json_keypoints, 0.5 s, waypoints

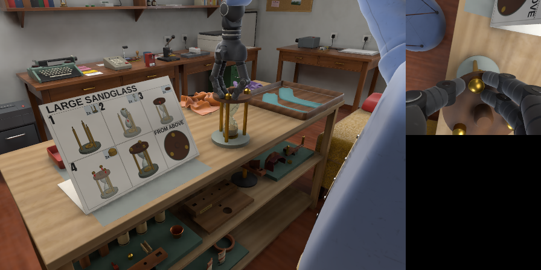R 599 -129 214, 0 0 -100, 99 14 0, 24, tips 0 -24 177, 15 22 178, -15 23 178. Base. Camera 24 578 493, 63 -64 -44, -71 -70 -1
{"arm": {"points": [599.9, -129.5, 333.8, 577.8, -132.4, 213.9, 621.0, -126.5, 213.7], "thumb": [0.0, -23.6, 176.9], "index": [15.2, 22.4, 178.0], "middle": [-15.2, 22.6, 178.4]}, "base": [0.0, 0.0, 0.000]}

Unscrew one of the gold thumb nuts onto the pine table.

{"arm": {"points": [599.9, -129.5, 333.8, 589.5, -130.8, 213.8, 609.3, -128.1, 213.8], "thumb": [0.0, -10.8, 174.4], "index": [15.2, 13.1, 176.3], "middle": [-15.2, 11.8, 176.0]}, "base": [0.0, 0.1, 0.000]}
